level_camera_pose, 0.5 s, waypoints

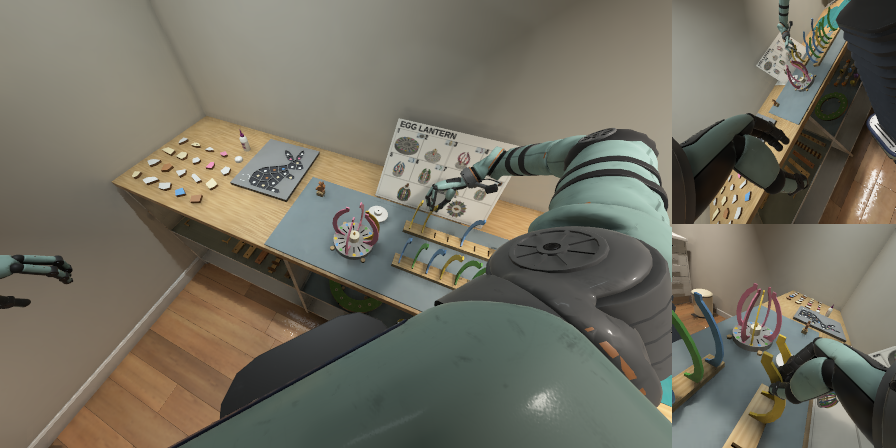R 316 561 456, -21 90 -37, -91 -4 42, 2, tips 12 31 105, 18 44 106, 4 46 105. L -497 376 127, 1 100 1, -71 2 -71, 46, tips 12 -10 104, 18 -69 106, 3 -69 106. Base. Head -25 55. Camera 710, 0 82 57, 100 0 0
R579640364479590463409496542002t500500500i500500500m500500500 L376594282501600501429502429046t500500500i500500500m500500500 B500500500 E500500

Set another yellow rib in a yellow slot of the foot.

R574596359483590461406497534000t500503500i500497499
